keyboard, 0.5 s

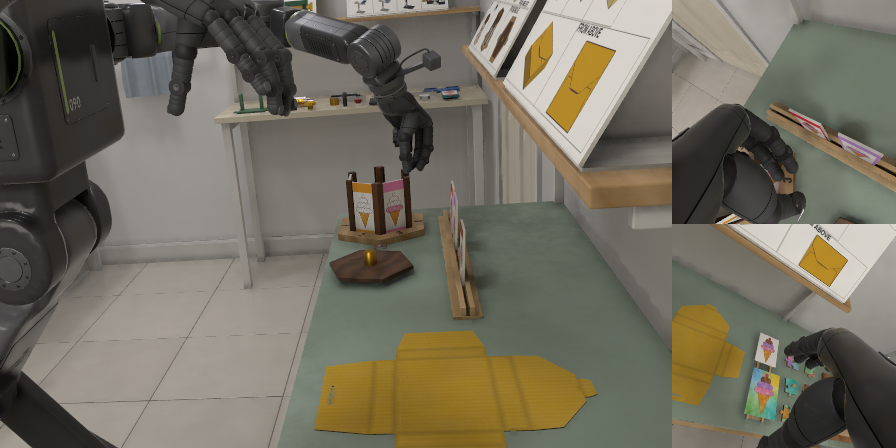R -111 97 699, 0 100 0, 94 0 -33, 96, tips 15 -12 123, 21 106 124, 4 106 125, -13 107 122, -28 104 102. L 118 324 1290, -5 96 -26, -58 -24 -78, 15, tips 13 -18 124, 21 -48 121, 4 -48 118, -9 -38 59, -21 -38 54. Camera 1259, -3 31 95, 100 9 0

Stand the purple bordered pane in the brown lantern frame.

L> d19 f5 s17 e18 x1
